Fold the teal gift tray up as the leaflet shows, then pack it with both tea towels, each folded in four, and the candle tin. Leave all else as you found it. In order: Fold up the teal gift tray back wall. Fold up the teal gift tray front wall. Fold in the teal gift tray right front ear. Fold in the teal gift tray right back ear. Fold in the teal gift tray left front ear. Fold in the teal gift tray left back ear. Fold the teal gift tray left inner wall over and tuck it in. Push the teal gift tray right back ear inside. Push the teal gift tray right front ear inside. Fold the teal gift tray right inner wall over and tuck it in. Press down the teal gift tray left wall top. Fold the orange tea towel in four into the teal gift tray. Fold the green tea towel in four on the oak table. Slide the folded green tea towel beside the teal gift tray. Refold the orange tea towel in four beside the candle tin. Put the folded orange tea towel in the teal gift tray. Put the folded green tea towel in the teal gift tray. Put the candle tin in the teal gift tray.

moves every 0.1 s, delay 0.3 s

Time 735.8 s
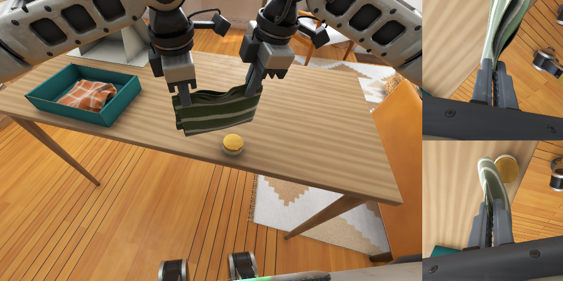C552 R524570334485599505520508402005e593540301 L489570326503599509521509403004e422533296 E494553

B500500584
B500500585
B500500585
B500500584
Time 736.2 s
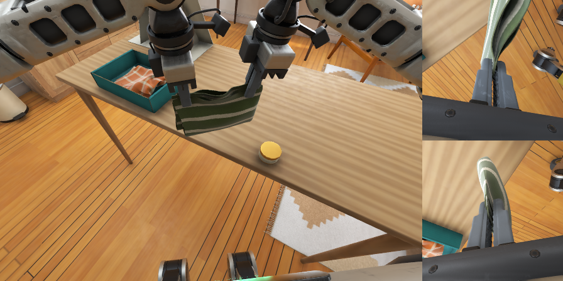C552 R524570334485599505521508403005e593540301 L489570326503599509521509403004e422533296 E494553

B500500583
B500500581
B500500579
B500500577
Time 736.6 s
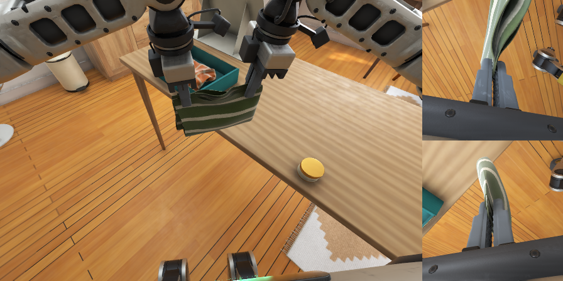C552 R524570334485599505521508403005e593540301 L489570326503599509521509403004e422533296 E494553

B500500574
B500500570
B500500566
B500500562
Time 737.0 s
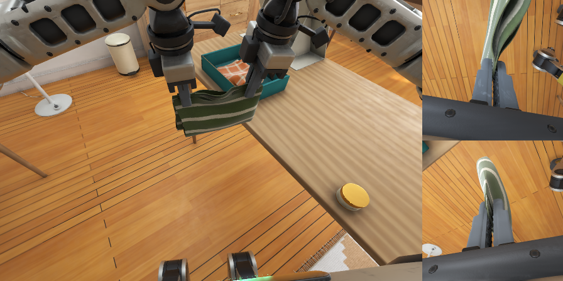C552 R524570334485599505521508403005e593540301 L489570326503599509521509403004e422533296 E494553

B500500557
B500500552
L501500500 B500500547
B500500541
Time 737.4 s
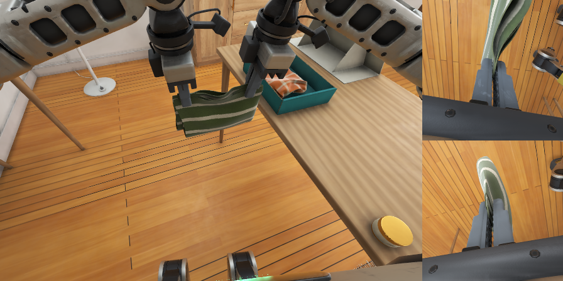C552 R524570334485599505521508403005e593540301 L489570326503599509521509403004e422533296 E494553

B500500535
R501500499 B500500529
B500500523
L501500500500500500500 B500500516
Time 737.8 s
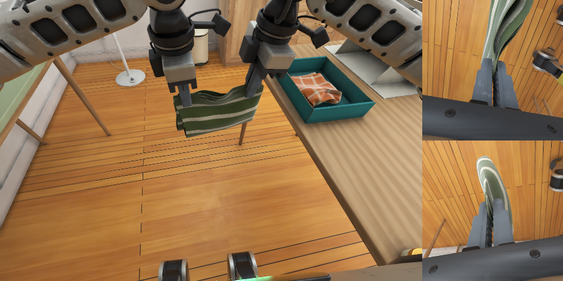C552 R524570334485599505521508403005e593540301 L489570326503599509521508403004e422533296 E494553

R501500500 B500500510
B501500504
B507500500
B517500499
